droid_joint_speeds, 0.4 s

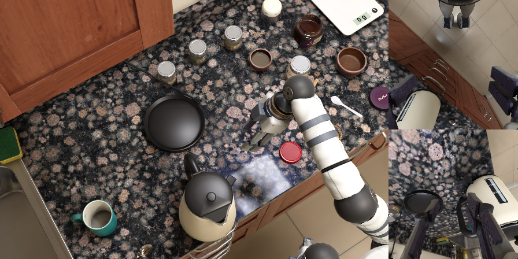R joints 170 -11 -65 73 57 -95 -66, 454 -349 193, 35 18 -92, -28 96 8, 50. L joints 170 4 86 74 -34 -105 76, 280 -28 204, 0 0 -100, 0 100 0, 120. Torso joints 379. Camera 473 174 1434, 9 -38 -92, -97 -23 0

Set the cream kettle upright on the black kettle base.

[-0.14, 0.04, 0.04, 0.08, 0.60, 0.15, -0.43, 0.58, 0.00, 0.00, 0.00, 0.00, 0.00, 0.00, 0.00, 0.00, 0.001]
